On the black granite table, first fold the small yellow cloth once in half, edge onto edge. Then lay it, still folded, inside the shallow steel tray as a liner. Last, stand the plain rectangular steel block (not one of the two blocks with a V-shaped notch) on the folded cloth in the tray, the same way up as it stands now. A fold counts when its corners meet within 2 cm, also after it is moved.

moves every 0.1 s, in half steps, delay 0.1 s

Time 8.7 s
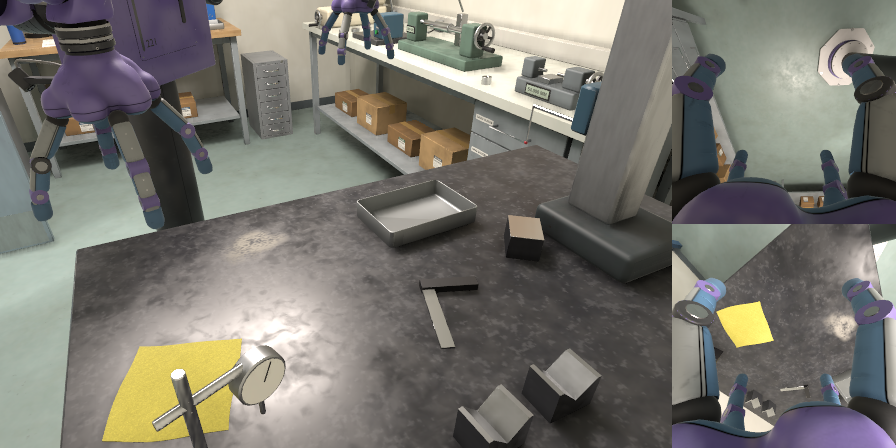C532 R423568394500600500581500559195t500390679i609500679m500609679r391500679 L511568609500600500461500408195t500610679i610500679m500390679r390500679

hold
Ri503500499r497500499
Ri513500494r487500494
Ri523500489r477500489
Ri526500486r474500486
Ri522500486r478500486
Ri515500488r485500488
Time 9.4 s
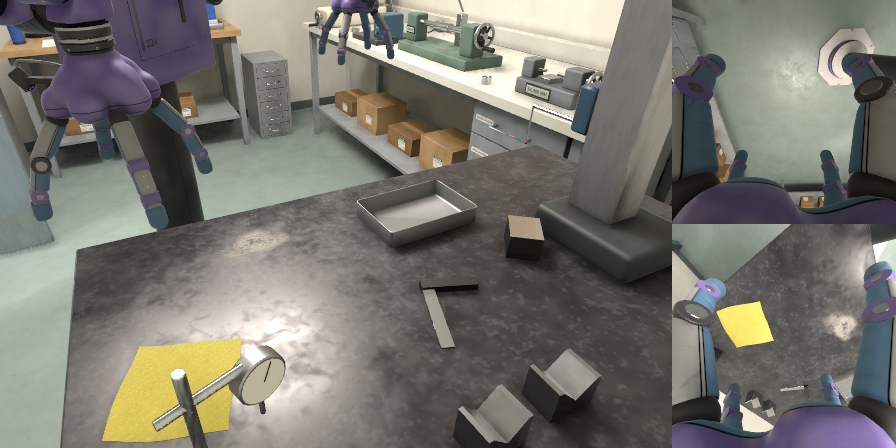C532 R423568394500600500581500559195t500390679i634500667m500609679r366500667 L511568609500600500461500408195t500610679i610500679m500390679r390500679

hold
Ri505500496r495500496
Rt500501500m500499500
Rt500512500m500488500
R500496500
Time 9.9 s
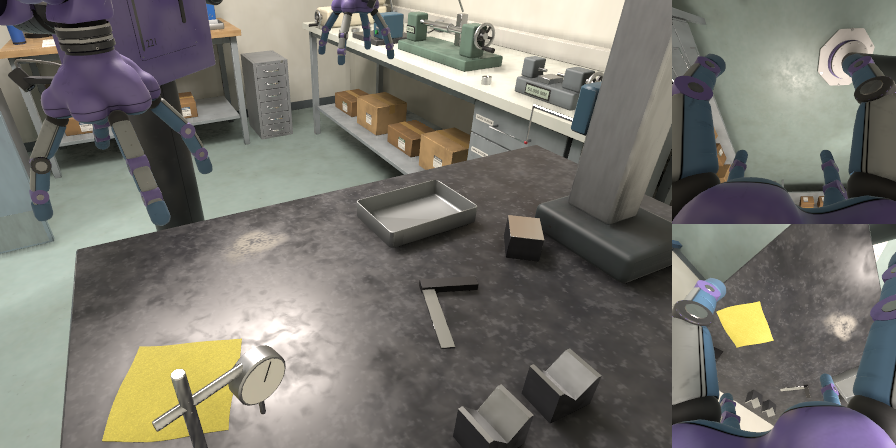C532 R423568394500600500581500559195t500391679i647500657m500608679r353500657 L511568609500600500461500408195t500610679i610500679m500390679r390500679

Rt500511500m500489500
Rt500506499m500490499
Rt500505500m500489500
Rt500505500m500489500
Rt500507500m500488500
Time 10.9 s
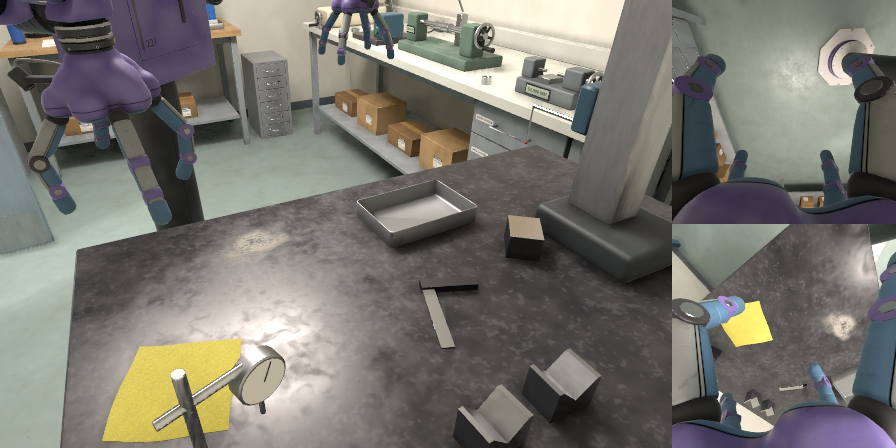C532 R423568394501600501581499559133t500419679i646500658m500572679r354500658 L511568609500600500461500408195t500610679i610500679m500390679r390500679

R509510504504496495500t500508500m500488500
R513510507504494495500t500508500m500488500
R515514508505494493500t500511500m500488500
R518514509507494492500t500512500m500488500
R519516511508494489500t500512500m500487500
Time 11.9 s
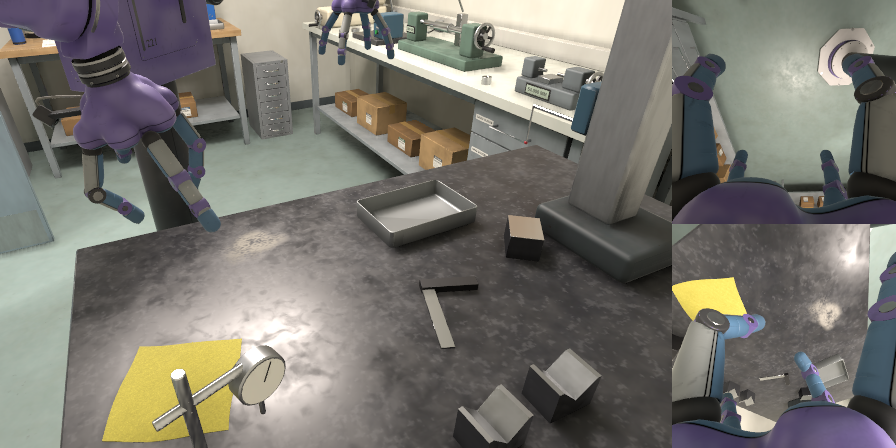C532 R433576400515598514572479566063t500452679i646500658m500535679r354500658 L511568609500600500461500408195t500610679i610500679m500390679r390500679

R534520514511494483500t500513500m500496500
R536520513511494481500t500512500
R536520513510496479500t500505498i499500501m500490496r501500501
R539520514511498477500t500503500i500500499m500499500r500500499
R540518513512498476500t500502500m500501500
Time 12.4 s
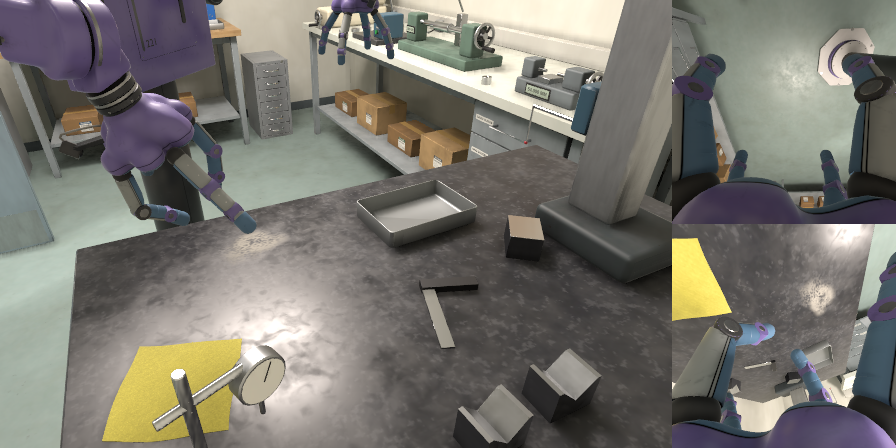C532 R443581404531592525563461567039t500468678i646500658m500526678r354500658 L511568609500600500461500408195t500610679i610500679m500390679r390500679

R540518509511500474500
R541516506510502475500i503500497r497500497
R543516500509504473500i503500497r497500497
R543516496509506473500i503500497r497500497
R542514494509508473500
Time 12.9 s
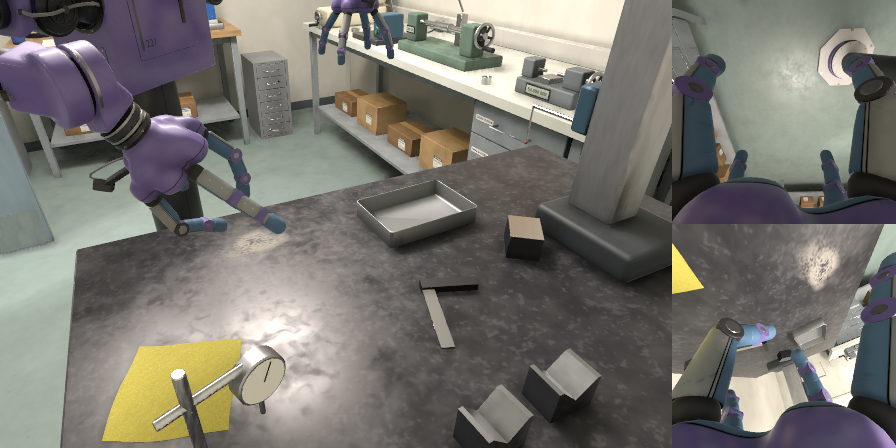C532 R454586406551579533552441561040t500470679i641500662m500529679r359500662 L511568609500600500461500408195t500610679i610500679m500390679r390500679

R540514486509512473500i503500497r497500497
R539514480507516474500i506500495r494500495
R534516474507518474500
R527518466504520473500
R525522456502524474500i503500497r497500497
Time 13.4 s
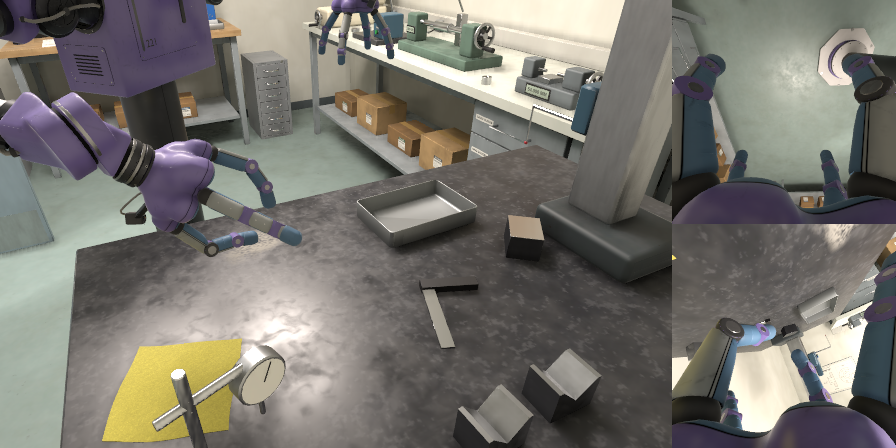C532 R465589401573562530543425550040t500470679i644500659m500529679r356500659 L511568609500600500461500408195t500610679i610500679m500390679r390500679

R518526448501528479500
R510528441502532481500i501500499r499500499
R503532436500534482500i503500497r497500497
R495534433494534485500
R490532436492534488500
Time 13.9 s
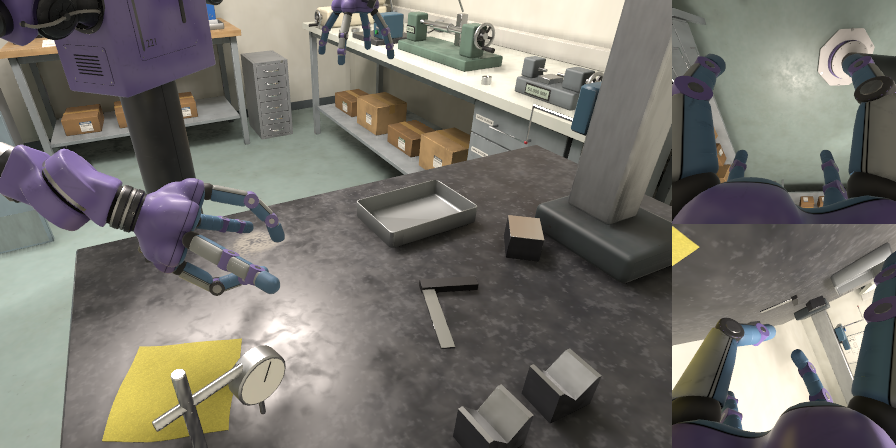C532 R469596386588546509540417538040t500470679i644500660m500529679r356500660 L511568609500600500461500408195t500610679i610500679m500390679r390500679

R491524442491532491500
R494512454487530493500
R500496469484526495500
R504482482481520498500
R510472493479518502500
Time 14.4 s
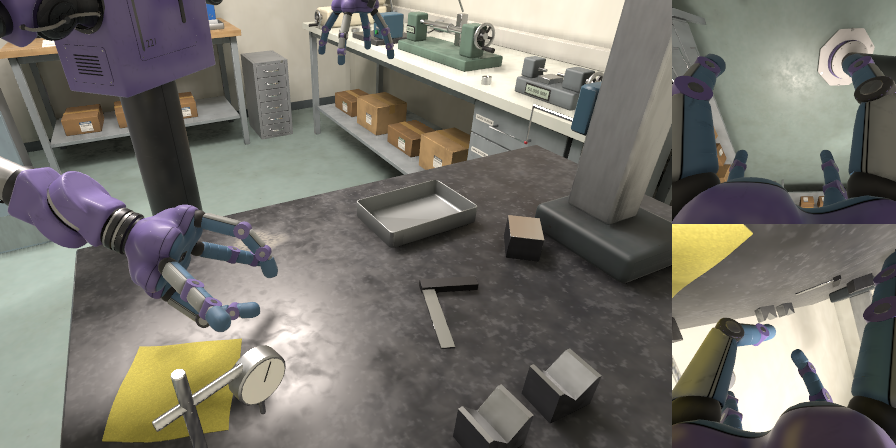C532 R468598372590539481543418537040t500470679i643500660m500529679r357500660 L511568609500600500461500408195t500610679i610500679m500390679r390500679

R510470502477516503500
R508470507478514505500
R502474508477516507500
R496476509479516511500
R491476509480516514500
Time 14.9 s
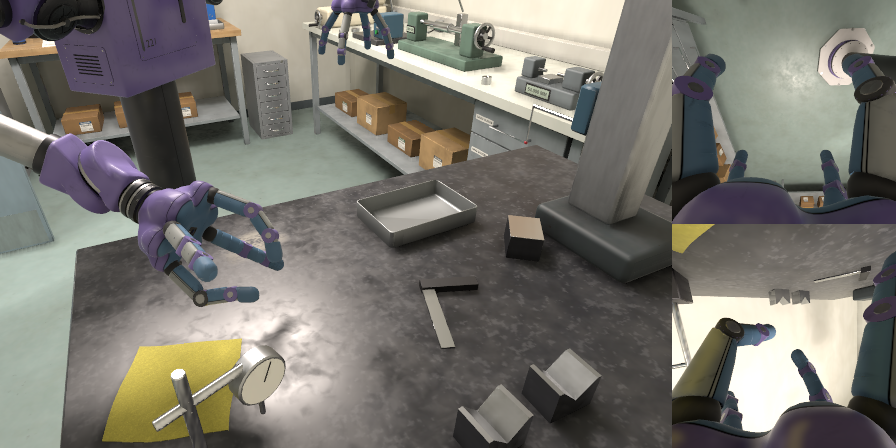C532 R469591372584536460553429546040t500470679i643500660m500529679r357500660 L511568609500600500461500408195t500610679i610500679m500390679r390500679

R486476503484516517500
R484478499487516518500
R484478495493514517500
R486476494499514516500
R486478494503512514500
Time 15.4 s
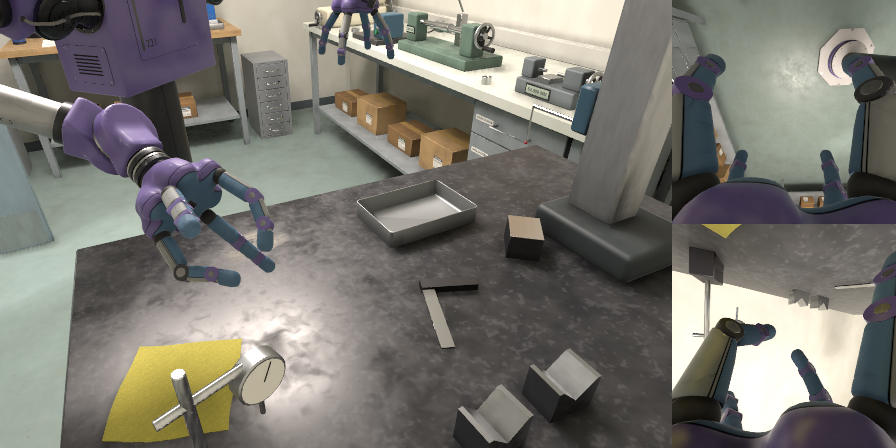C532 R465585371571543444569444545040t500470679i643500660m500529679r357500660 L511568609500600500461500408195t500610679i610500679m500390679r390500679

R485482497504510516500
R481484498505508518500
R479486498504508521500
R473488491503506523500
R468492481498504528500
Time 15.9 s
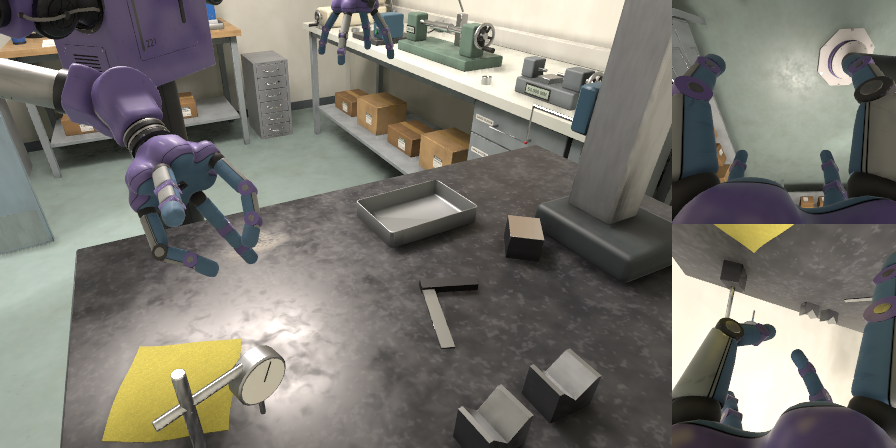C532 R459580370556557440583458537040t500470679i643500660m500529679r357500660 L511568609500600500461500408195t500610679i610500679m500390679r390500679

R460496471497500533500
R458500466496498536500
R455504465497496538500
R455506465499494537500
R458508470500490536500
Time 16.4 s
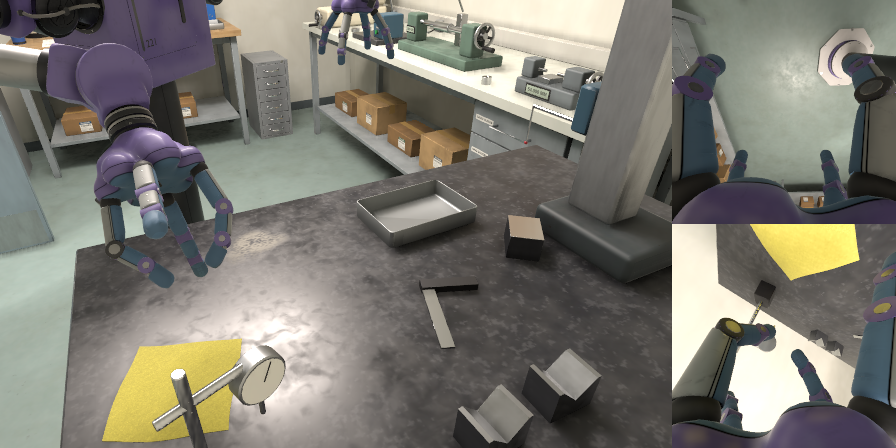C532 R448581362539569439590485540040t500470679i643500660m500529679r357500660 L511568609500600500461500408195t500610679i610500679m500390679r390500679

R459510476502488535500
R462512483506486533500
R465510489507482532500
R468510494508480529500
R470512498510478529500
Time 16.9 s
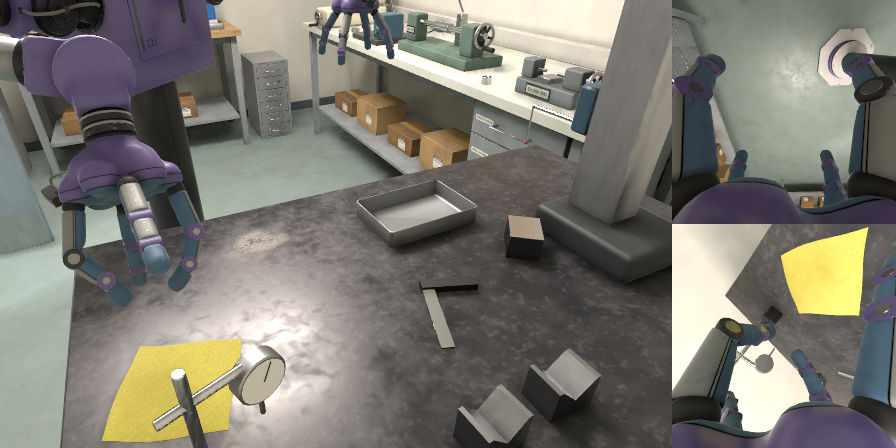C532 R438584357524581447584510553040t500470679i643500660m500529679r357500660 L511568609500600500461500408195t500610679i610500679m500390679r390500679

R475512499512476528500
R478510505513476525500
R479510506514474522500
R481510507513472520500
R484508508514472518500
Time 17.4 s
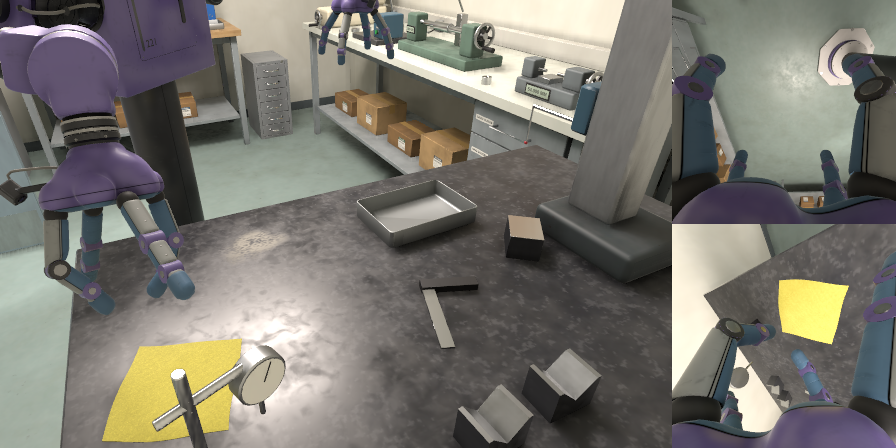C532 R431588358514591461565521573040t500470679i643500660m500529679r357500660 L511568609500600500461500408195t500610679i610500679m500390679r390500679

R486508512513472516500
R487508509514472515500
R487508509514472515500
R488506511514472513500
R488508511513474512500
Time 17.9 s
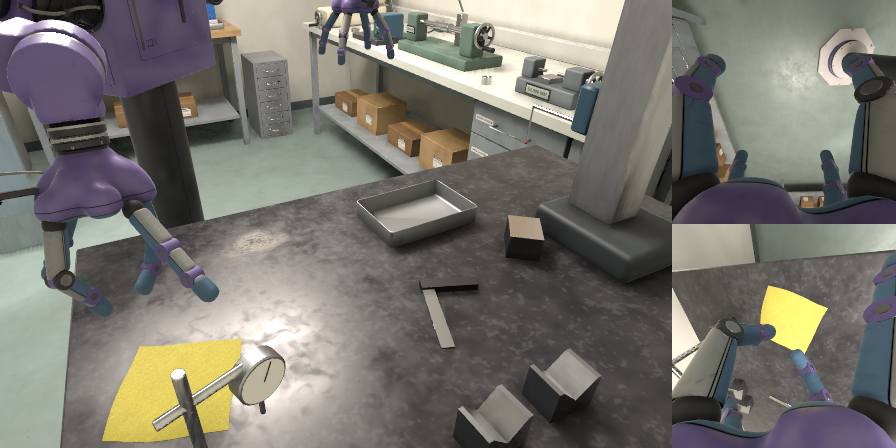C532 R427590362509597476540519590040t500470679i643500660m500529679r357500660 L511568609500600500461500408195t500610679i610500679m500390679r390500679

R486510507512474510500
R486510507512476510500
R486508507511478508500
R488508506511478508500
R488510506510478506500
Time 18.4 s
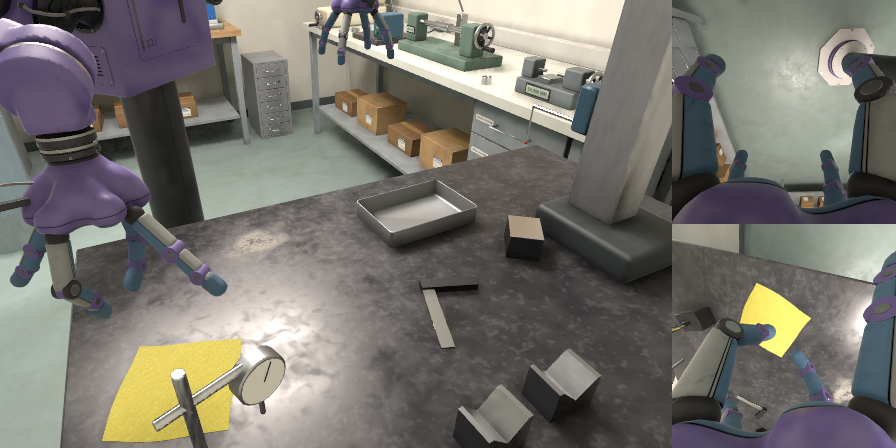C532 R424593364505599488516511598040t500470679i643500660m500529679r357500660 L511568609500600500461500408195t500610679i610500679m500390679r390500679

R489508505510480506500
R489506505509484504500
R491506505509486504500
R493506504508486503500
R495504503505488502500
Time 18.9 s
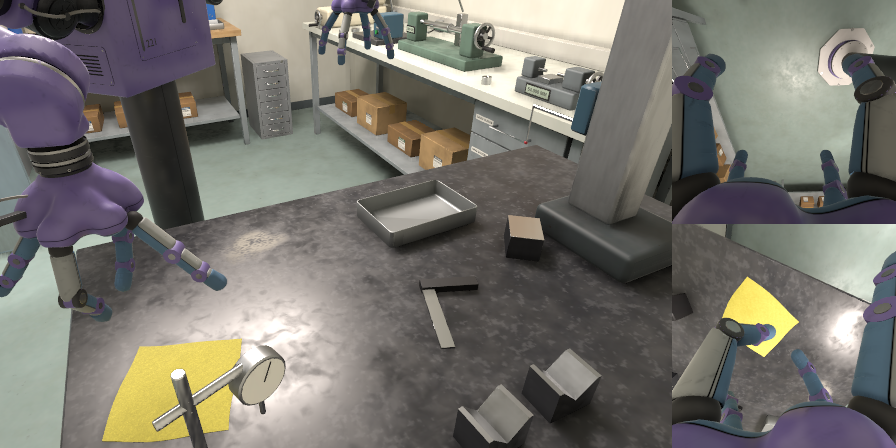C532 R421595366501600497499503600040t500470679i643500660m500529679r357500660 L511568609500600500461500408195t500610679i610500679m500390679r390500679

R494504501504492503500
R494502501504494503500
R496502502503494501500
hold
hold
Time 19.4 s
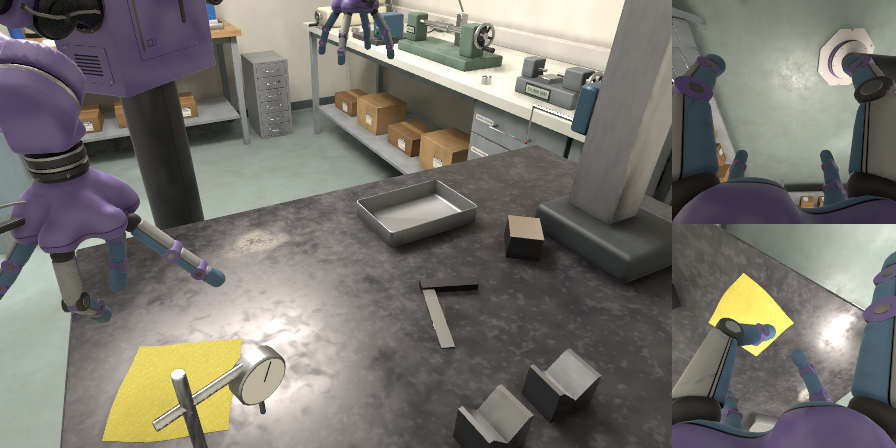C532 R419596367500600500492500600040t500470679i643500660m500529679r357500660 L511568609500600500461500408195t500610679i610500679m500390679r390500679

hold
R519510493
R538522487
R553528482
R561532478500502500500
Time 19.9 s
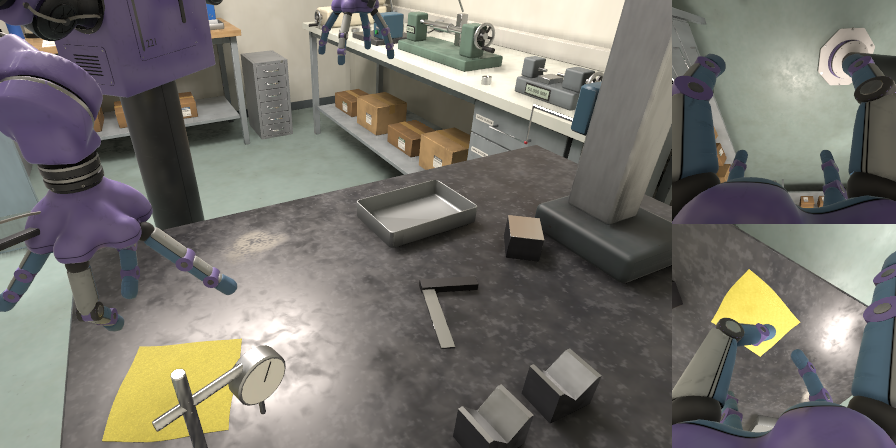C532 R426599364500600500492500600040t500470679i643500660m500529679r357500660 L511568609500600500461500408195t500610679i610500679m500390679r390500679

R567536477
R575540475
R571540477497500499500
R545528486
R515510494
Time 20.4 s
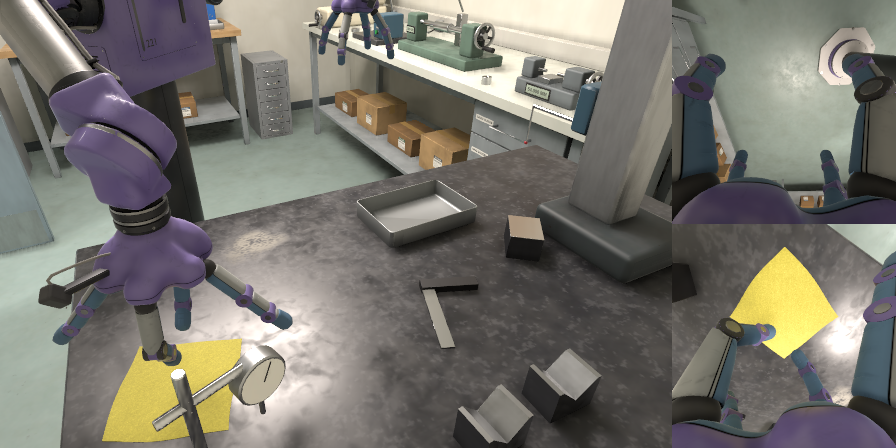C532 R443609359499600500492500600040t500470679i643500660m500529679r357500660 L511568609500600500461501408195t500610679i610500679m500390679r390500679

hold
hold
hold
hold
R481492507
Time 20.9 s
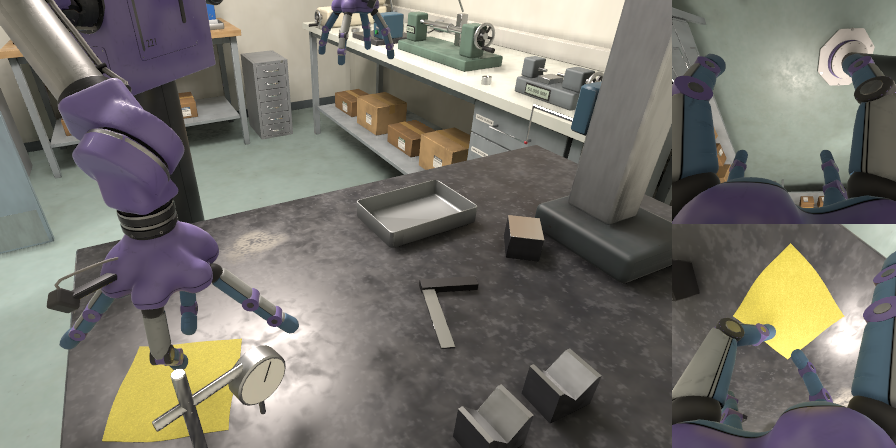C532 R444609359500600500492500600040t500470679i643500660m500529679r357500660 L511568609500600500461500408195t500610679i610500679m500390679r390500679

R463484516
R448476522
R441472526
R438472527
R438472527503502501500
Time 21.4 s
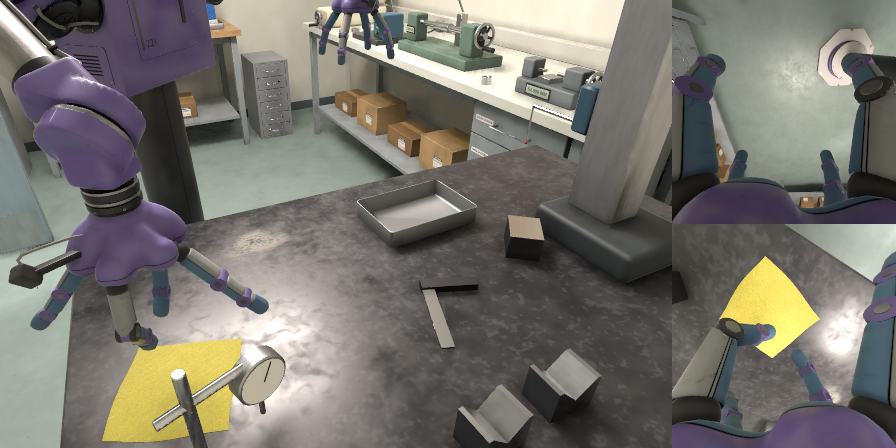C532 R432604364501600499493501600040t500470679i643500660m500529679r357500660 L511568609500600500461500408195t500610679i610500679m500390679r390500679

R446476526
R458482519
R476492510
hold
hold
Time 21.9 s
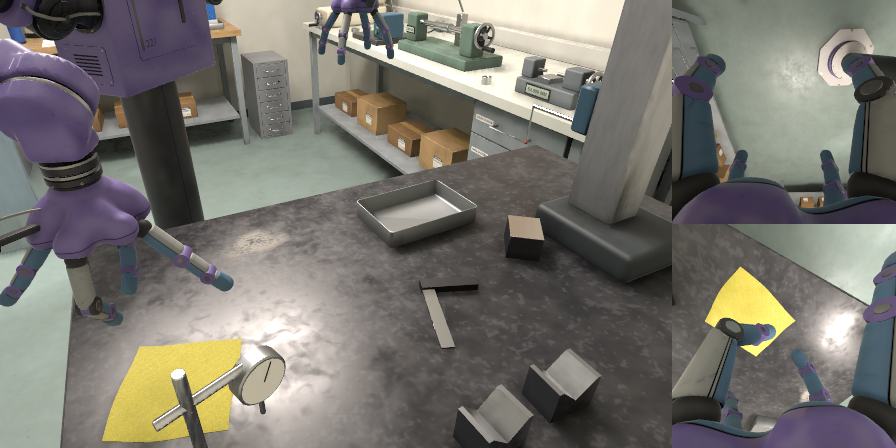C532 R421599369501600500493500600040t500470679i643500660m500529679r357500660 L511568609500600500461500408195t500610679i610500679m500390679r390500679

hold
hold
hold
hold
R497498499
R495498498
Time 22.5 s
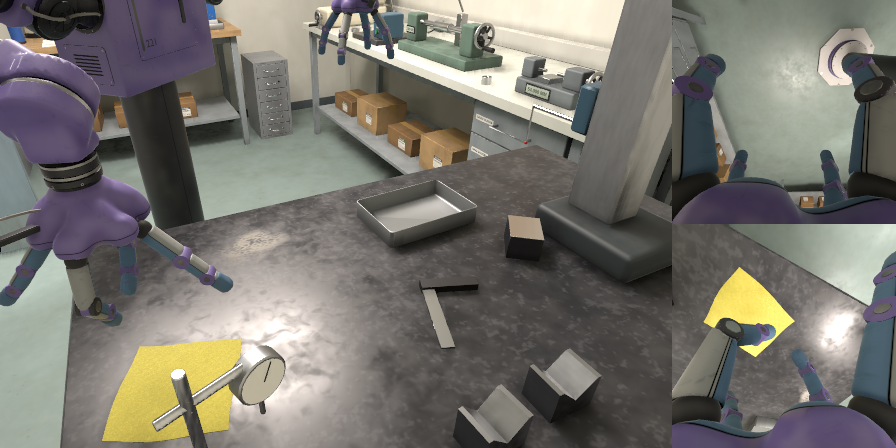C532 R421599369500600500493500600040t500470679i643500660m500529679r357500660 L511568609500600500461500408195t500610679i610500679m500390679r390500679

R494498496
R491498496500502500500
R487498493
R485498492500502500500
R485498492502502499500
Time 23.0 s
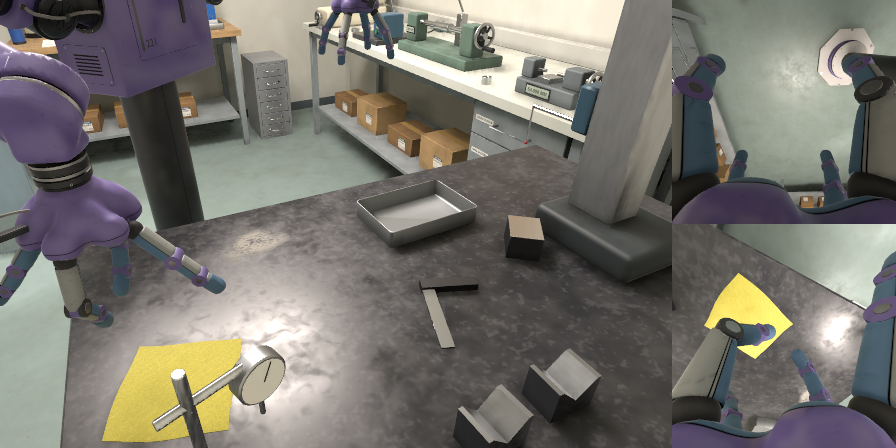C532 R419598367500600500494500600040t500470679i643500660m500529679r357500660 L511568609500600500461500408195t500610679i610500679m500390679r390500679

R485498492502502499500
R484500490500502500500
R485502492500504500500
R486504494
R487506493502502499500
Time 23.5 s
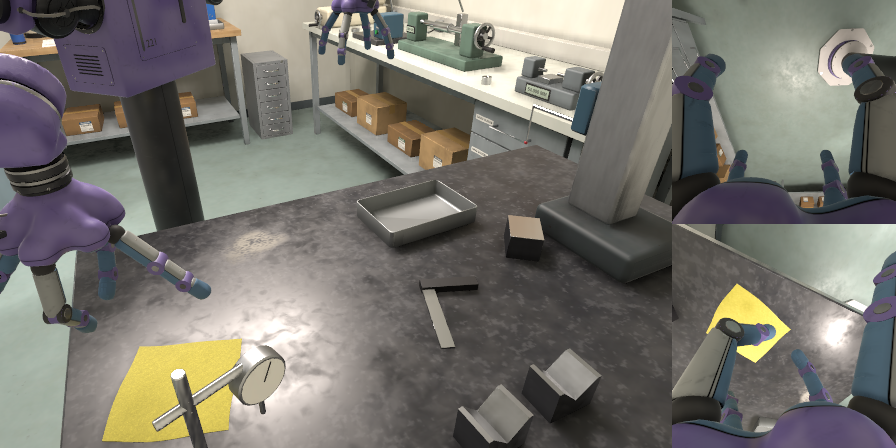C532 R415598365501600501497499600040t500470679i643500660m500529679r357500660 L511568609500600500461500408195t500610679i610500679m500390679r390500679

R490508494
R494508496
R499510498
R504510498500502500500
R506510499
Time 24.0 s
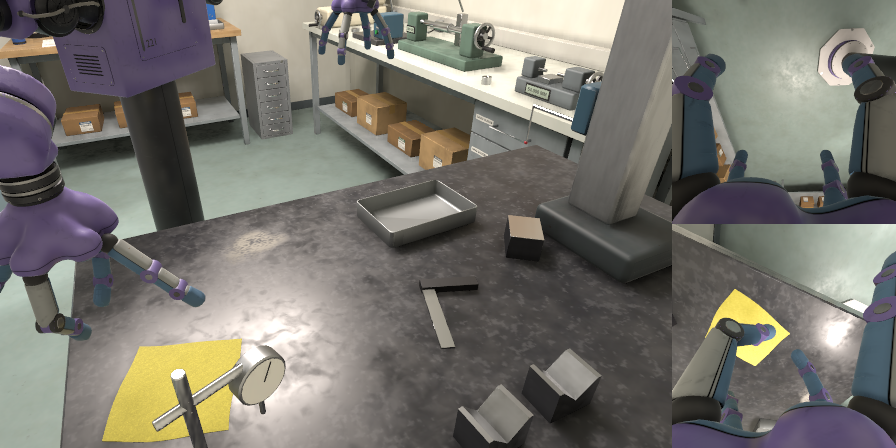C532 R413601364502600502498498600040t500470679i643500660m500529679r357500660 L511568609500600500461500408195t500610679i610500679m500390679r390500679

R513510500
R521508501498498501500
R526506502
R527506504499498498500
R530504505497498499500
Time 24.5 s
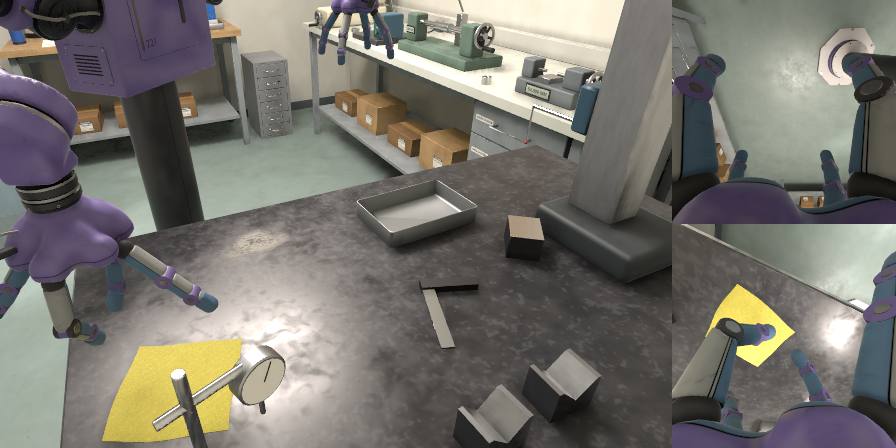C532 R418603364501600501498499600040t500470679i643500660m500529679r357500660 L511568609500600500461500408195t500610679i610500679m500390679r390500679

R532502506496498497500
R532500506496498497500
R535498507497498499500
R535496507497496499500
R532496506497498499500
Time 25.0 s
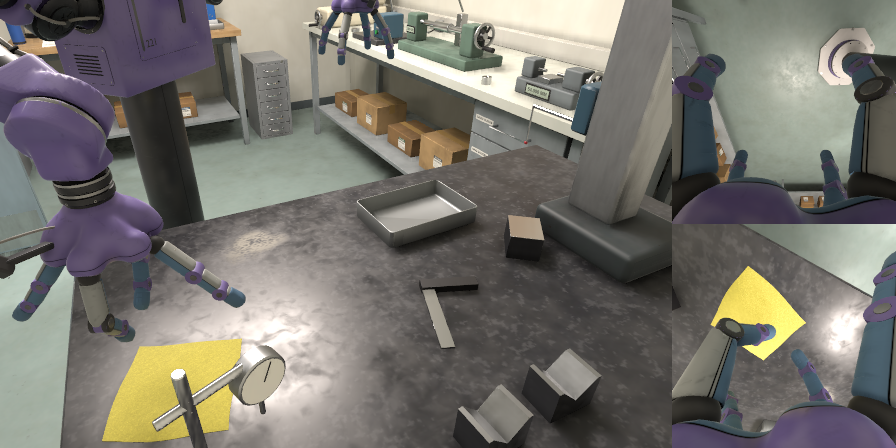C532 R427603366502600498495502600040t500470679i643500660m500529679r357500660 L511568609500600500460500408195t500610679i610500679m500390679r390500679

R529494503496498497500
R527494504
R523494506497498499500
R518496504
R513496503497498499500
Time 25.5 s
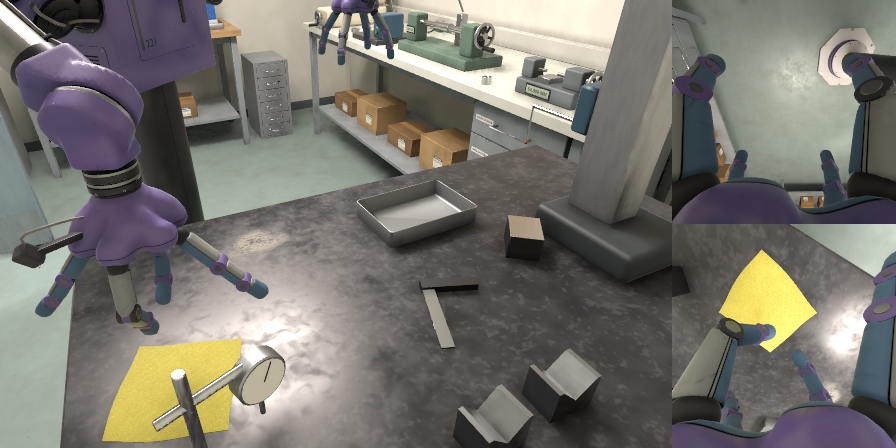C532 R434602367503600496493505600040t500470679i643500660m500529679r357500660 L511568609500600500461500408195t500610679i610500679m500390679r390500679

R507498501
hold
hold
hold
R477484485502504499500
R455472469503508501500
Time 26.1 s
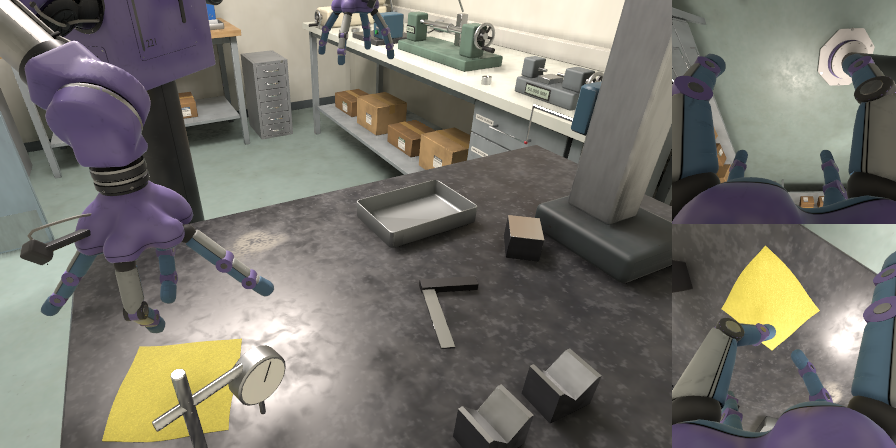C532 R435602367503600495493505600040t500470679i643500660m500529679r357500660 L511568609500600500461500408195t500610679i610500679m500390679r390500679

R446472465504508500500
R449478470504508500500
R451482474503508501500
R451488478503506501500
R456494480504506503500
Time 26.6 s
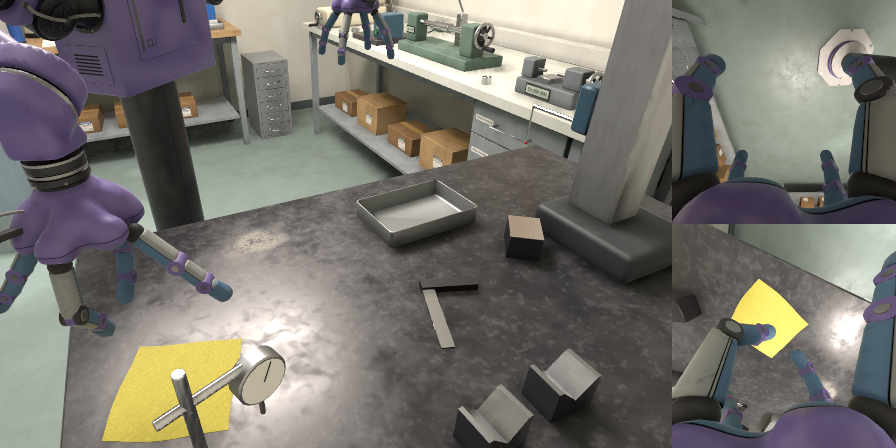C532 R422595360504600498500502600040t500470679i643500660m500529679r357500660 L511568609500600500461500408195t500610679i610500679m500390679r390500679

R460498482504506503500
R462502488503504501500
R467506492504504500500
R470510493505504502500
R478512496504502503500
